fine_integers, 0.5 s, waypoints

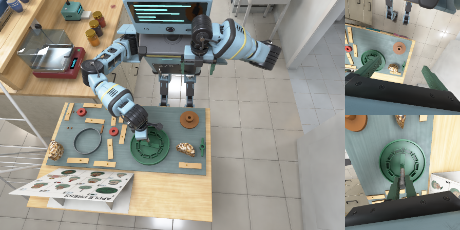R 570 -107 179, 0 0 -100, 99 14 0, 15. L 344 123 396, 0 0 -100, 0 100 0, 110. Base. Camera 893 87 1051, -45 -7 -89, -8 100 -4
56976,-10721,17851,20600,23705,40,1544,34438,12335,39592,4,31409,-38,11000,0,0,0

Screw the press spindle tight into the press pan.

56942,-10748,17838,26402,17008,31,0,34429,12303,39582,4,31409,-33,11000,-23,-5,0
